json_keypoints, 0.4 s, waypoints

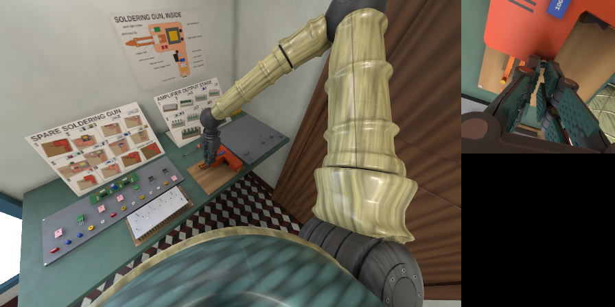R 612 -166 873, -5 14 -99, -93 -38 0, 8. Base. Head -27 47. Camera 121 -36 1455, 61 -30 -73, -45 -89 0
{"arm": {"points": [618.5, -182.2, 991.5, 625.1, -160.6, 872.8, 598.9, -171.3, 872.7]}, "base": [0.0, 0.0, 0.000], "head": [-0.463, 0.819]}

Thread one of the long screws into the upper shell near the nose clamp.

{"arm": {"points": [616.7, -181.6, 991.5, 635.1, -172.7, 872.5, 611.3, -161.6, 872.6]}, "head": [-0.460, 0.818]}
